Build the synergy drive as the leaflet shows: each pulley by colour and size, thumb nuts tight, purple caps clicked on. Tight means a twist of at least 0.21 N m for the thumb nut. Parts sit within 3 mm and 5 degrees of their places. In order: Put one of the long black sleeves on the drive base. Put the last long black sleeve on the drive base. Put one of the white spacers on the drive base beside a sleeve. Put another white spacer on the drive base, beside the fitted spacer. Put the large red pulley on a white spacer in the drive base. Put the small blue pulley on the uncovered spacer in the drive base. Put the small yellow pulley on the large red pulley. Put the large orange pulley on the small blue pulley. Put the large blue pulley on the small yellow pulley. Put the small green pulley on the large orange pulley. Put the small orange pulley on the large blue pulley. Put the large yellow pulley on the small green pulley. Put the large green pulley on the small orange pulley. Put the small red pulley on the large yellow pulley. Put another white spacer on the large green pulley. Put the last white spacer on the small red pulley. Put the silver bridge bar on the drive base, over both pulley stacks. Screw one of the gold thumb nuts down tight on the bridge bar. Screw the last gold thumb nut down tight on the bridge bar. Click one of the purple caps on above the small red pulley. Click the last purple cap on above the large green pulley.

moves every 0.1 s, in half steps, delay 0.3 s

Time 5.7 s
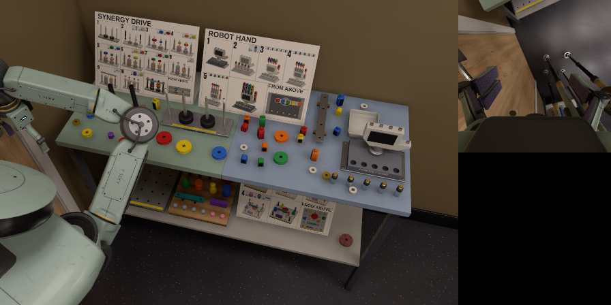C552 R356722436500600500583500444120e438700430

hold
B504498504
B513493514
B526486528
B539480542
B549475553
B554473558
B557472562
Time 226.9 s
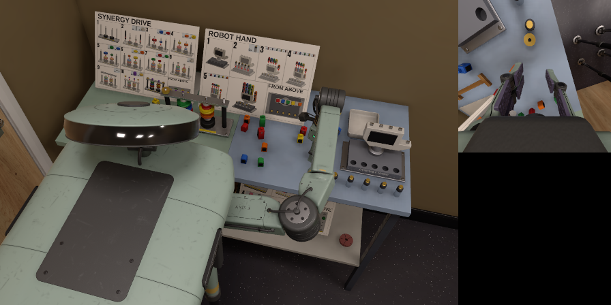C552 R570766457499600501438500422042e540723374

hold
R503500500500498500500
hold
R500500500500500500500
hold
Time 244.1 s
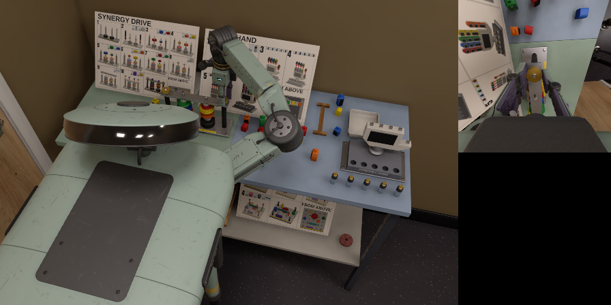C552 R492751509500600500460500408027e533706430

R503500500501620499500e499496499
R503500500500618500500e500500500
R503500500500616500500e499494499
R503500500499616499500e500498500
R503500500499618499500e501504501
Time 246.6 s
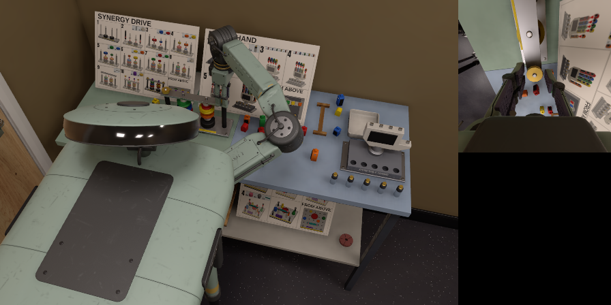C552 R493751509500600500528500596037e534708431

R500500500499382499500
R499500499500382500500e500504503
R500500500500384500500e500500500
R500500500500384500500e498490496
R500500500500382500500e499496499
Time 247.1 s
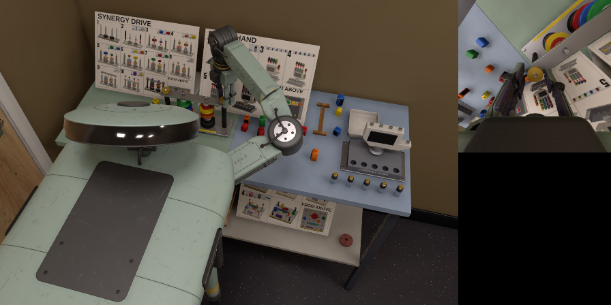C552 R493751509500600500431500572037e536715434

R500500500500384500500e501506501
R500500500500380500500e500502500
R500500500500382500500e500500500
R500500500500382500500e500494497
R500500500500384500500
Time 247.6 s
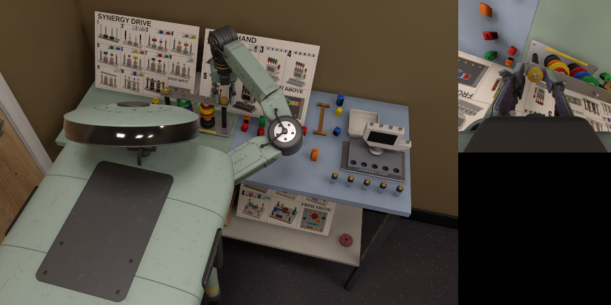C552 R493751509500600500403500478037e536715433

R500500500500382500500e500500500
R500502500500382500500e500502500
R500500500500382500500e497488494
R500500500500380500500
R500500500501384499500e500498500
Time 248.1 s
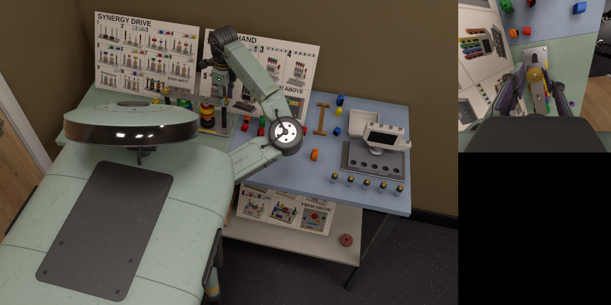C552 R492751509500600500471500404037e536715434

R500500500500382500500e500500500
R500498500499382499500e497490497
R500500500500384500500e499498501
R500500500500384500500
R500500500500384500500e503512506
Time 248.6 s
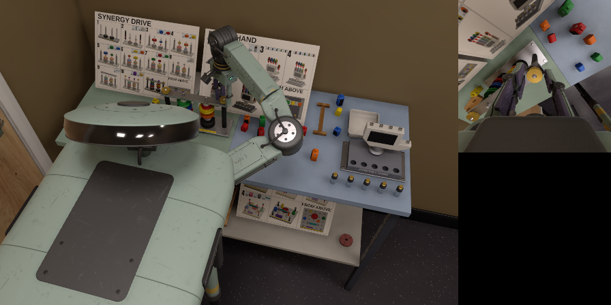C552 R493751509500600500569500428037e536715433

R500502500500390500500e499500501
R500500500501428499500
R500500500500472500500
hold
hold
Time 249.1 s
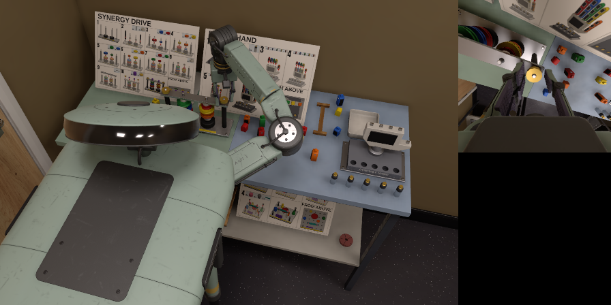C552 R492751509500600500598500521037e536716434

R500500500500506500463
R500500500500516500500
R500500500500538500500
R500500500500562500500
R501500499500586500500
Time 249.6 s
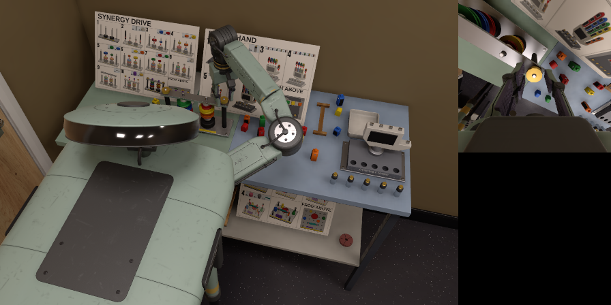C552 R492751509500600500595500532037e536716434

R501500499500602500500
R500500500500608500500e488458484
R500500500500608500500
R500500500500610500500e495484493
R500500500500608500500e500500500
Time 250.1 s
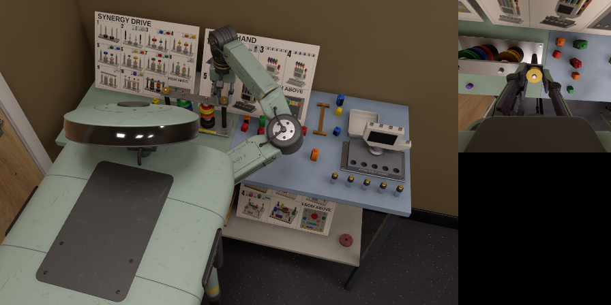C552 R492751509500600500596500473027e535711432

R500500500500608500500e503506503
R500500500500608500500e500500500
R500500500500608500500e501504501
R500500500500610500500e500498497
R501500501500610500500e500504503
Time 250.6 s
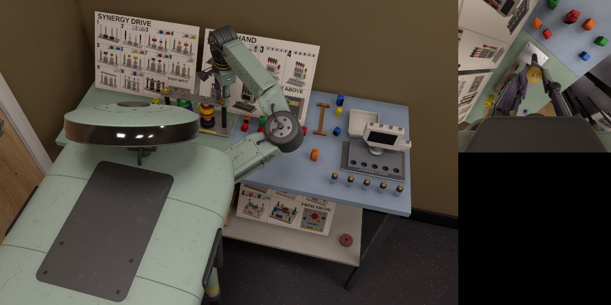C552 R492751509500600500532500405027e534706430

R501500501500608500500
R501500501500608500500e500500500
R501500501500608500500e500496500
R501500501500608500500e503506503
R501500501500610500500e499496499
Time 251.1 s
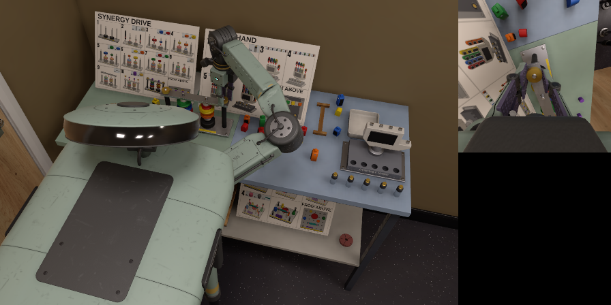C552 R492751509500600500440500420027e533706430

R501500501500610500500e501506501
R503500503500610500500e499498499
R503500503500610500500e501506501
R504500501501610499500e500496497
R504500501501610499500e503504500
